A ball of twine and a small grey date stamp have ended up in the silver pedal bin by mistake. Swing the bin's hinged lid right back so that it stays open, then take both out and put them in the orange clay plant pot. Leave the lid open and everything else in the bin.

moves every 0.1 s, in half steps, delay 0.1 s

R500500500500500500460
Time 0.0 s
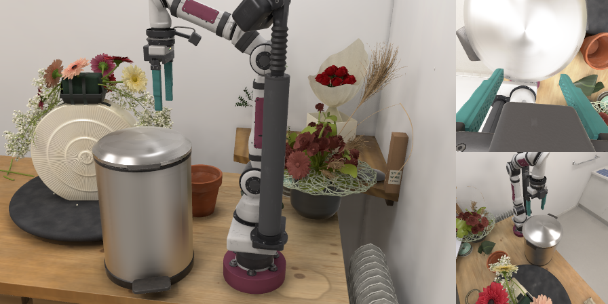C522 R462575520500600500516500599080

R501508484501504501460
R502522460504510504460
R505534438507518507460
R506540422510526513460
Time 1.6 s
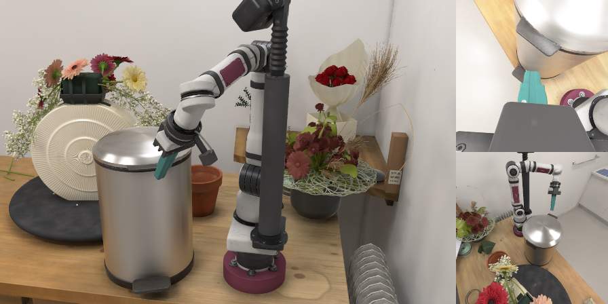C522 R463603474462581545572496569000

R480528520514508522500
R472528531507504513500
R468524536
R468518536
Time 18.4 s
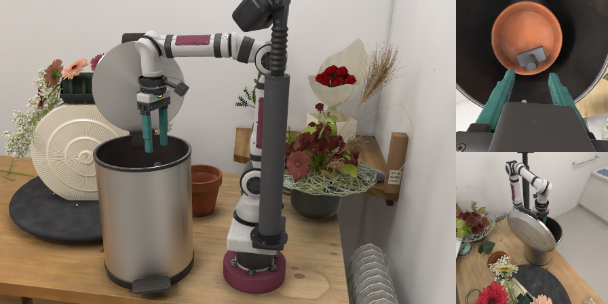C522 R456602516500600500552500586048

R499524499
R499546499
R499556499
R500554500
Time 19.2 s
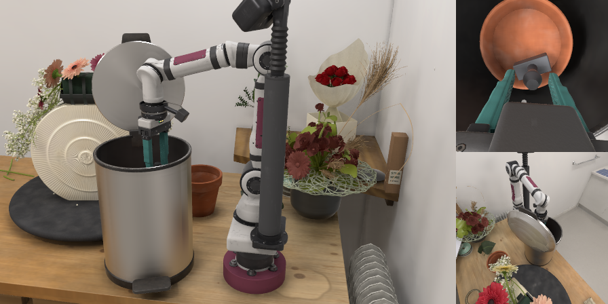C522 R456619516500600500552500586048

hold
hold
hold
R500500500500500500460
R500500500500500500460
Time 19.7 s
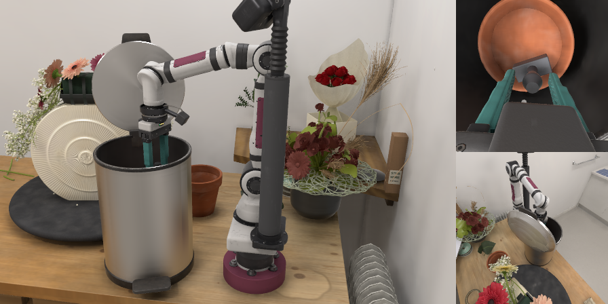C522 R456620516500600500552500586048

R500500500500500500460
R500500500500500500468
hold
hold
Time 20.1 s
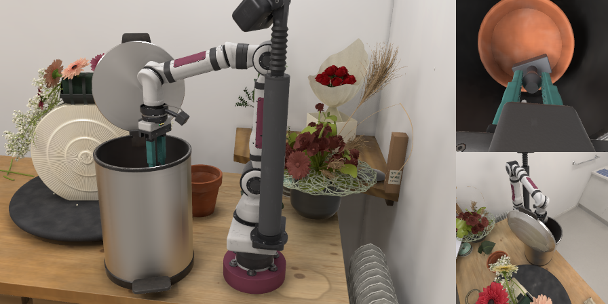C522 R456620516500600500552500586025

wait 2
R500472500
R501440501
R503414508
R509400517497500500500
R520396531494500500500
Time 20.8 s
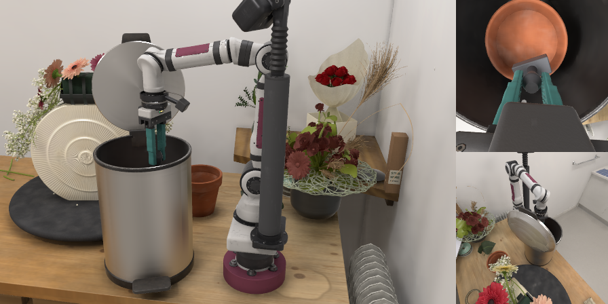C522 R456609517499600500552500586025

R532402542494498500500
R544414552496498499500
R559426557496500499500
R569440564496500496500
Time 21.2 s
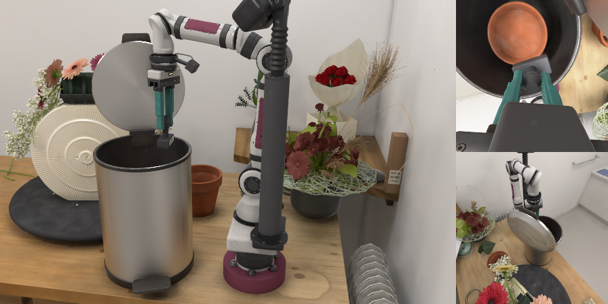C522 R462589525498600495551505586025

R576454569496500496500
R576478577
R574502584
R565530588503498497500
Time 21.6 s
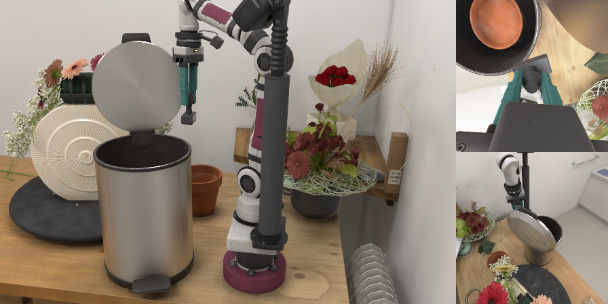C522 R477579539498600491551509586025

R552550587503498500500
R536566586506500500500
R522576583
R509582579506500500500
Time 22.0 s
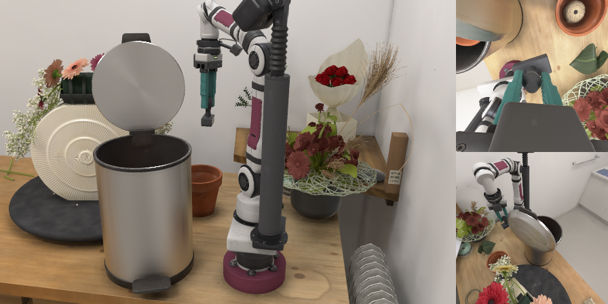C522 R488588557497600491550509586025

R499586575507500501500
R489588574508500500500
R481590571508502500500
R475590568508502500500
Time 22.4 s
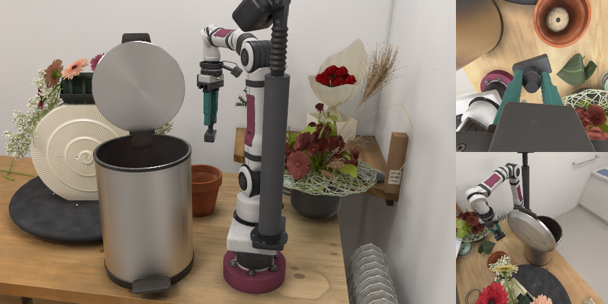C522 R488606572498600494550506586025

R472588568507502499500
R470588565507502499500
R468586561507502499500
R475572546
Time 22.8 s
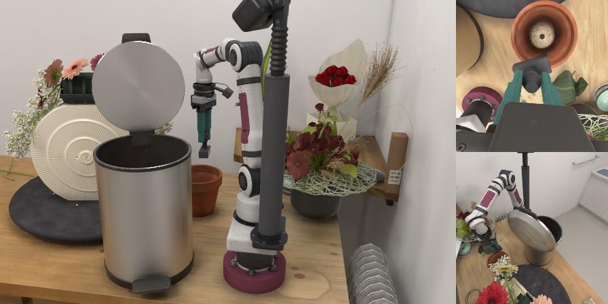C522 R483625586500600497551503586025

R482556530
R490532516504500501500
R497512506
hold
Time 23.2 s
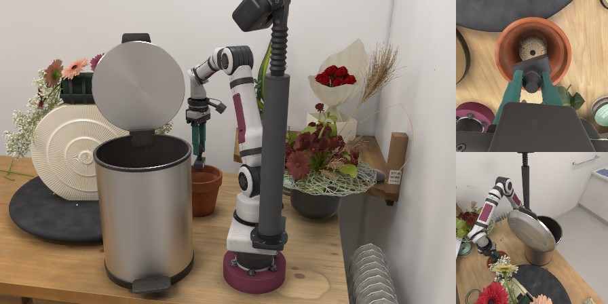C522 R479637593500600499552501586025

hold
R500520500
R497544500
R497564500
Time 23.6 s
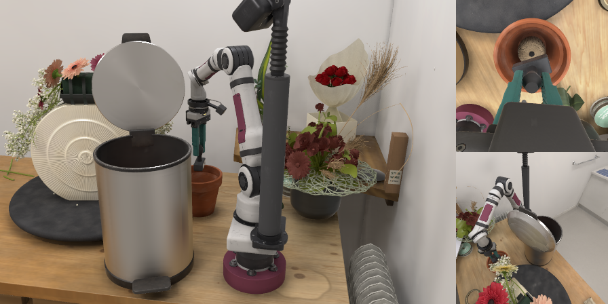C522 R479638593500600500552500586025

R499572499
R500564500
R500548500
R500538500
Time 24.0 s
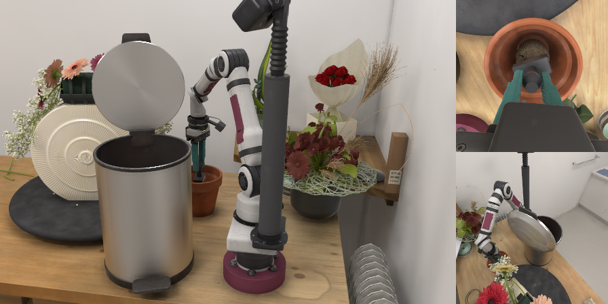C522 R478652593500600500552500586025

R500530500
R500516500
hold
R501500501
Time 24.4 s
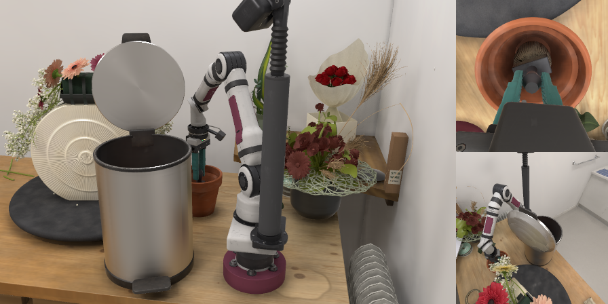C522 R478659593500600500552500586025

hold
R500500500
hold
R500500500500500500523
hold
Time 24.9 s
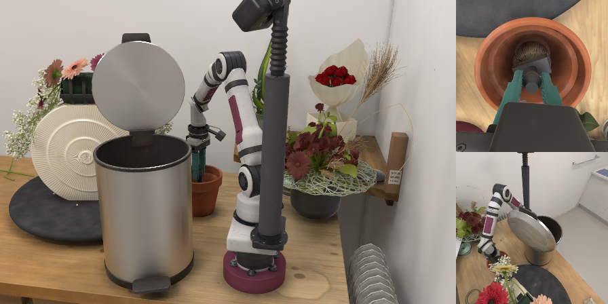C522 R478659593500600500552500586025

hold
hold
hold
hold
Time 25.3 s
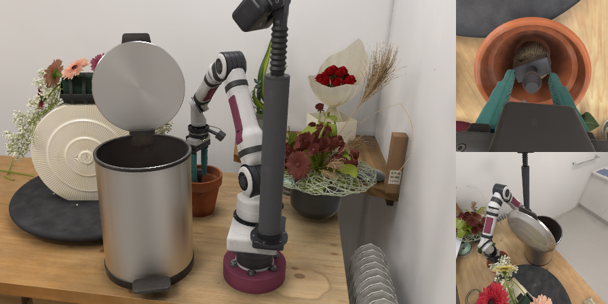C522 R478659593500600500552500586048

R500488500
R500464500
R500434500
R500412500
R500400500499500499532
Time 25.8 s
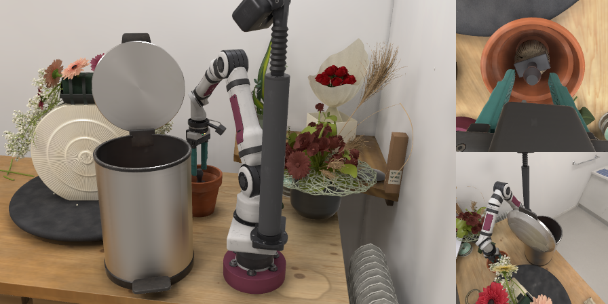C522 R478651593499600500552500586048

R500398500
R500408500
R500430500
R500456500
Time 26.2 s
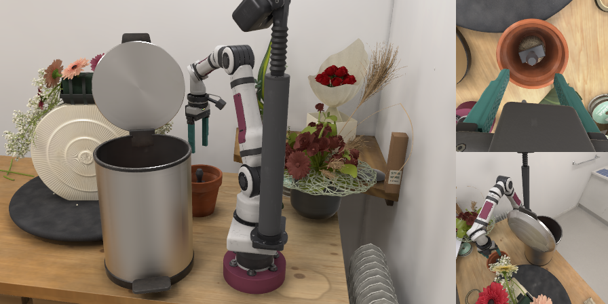C522 R478631593500600500552500586071

R500482500
hold
R500500500
hold
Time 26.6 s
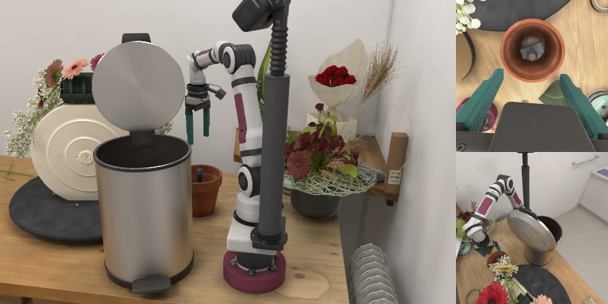C522 R478625593500600500552500586080

hold
hold
hold
hold
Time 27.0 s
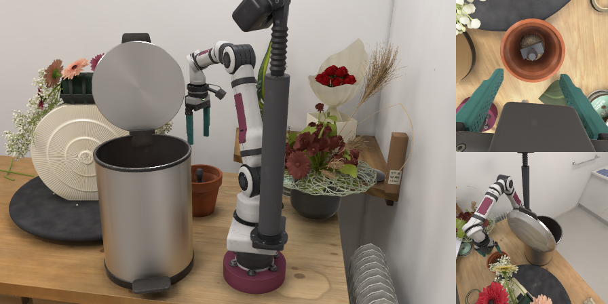C522 R478625593500600500552500586080

hold
hold
hold
hold
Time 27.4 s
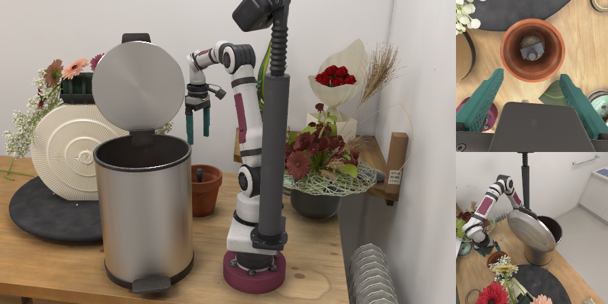C522 R478625593500600500552500586080

done
